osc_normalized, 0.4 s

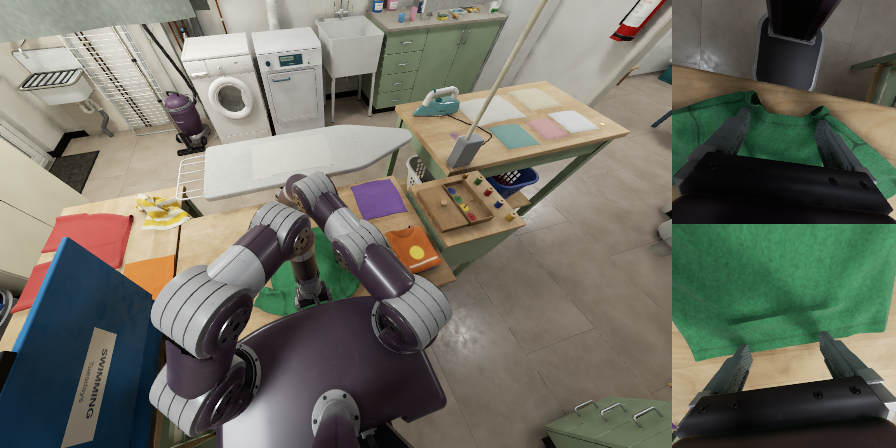R 548 -8 832, 3 -1 -100, 1 100 -1, 94. L 219 -9 817, -21 0 -98, 0 100 0, 90. Base. Camera 11 -21 1651, 53 -16 -83, -29 -96 0

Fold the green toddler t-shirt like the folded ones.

[0.011, -0.006, -0.095, 0.007, 0.038, 0.000, -1.00, 0.000, 0.000, 0.000, 0.000, 0.000, 0.000, -0.92, 0.000, 0.000, 0.000]
